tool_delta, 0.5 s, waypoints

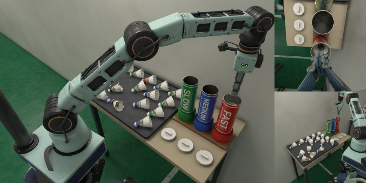R 338 557 610, 0 100 0, 41 0 91, 0. Camera 845, -4 66 75, 100 6 0

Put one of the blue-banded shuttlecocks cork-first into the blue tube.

R565502490501500491500
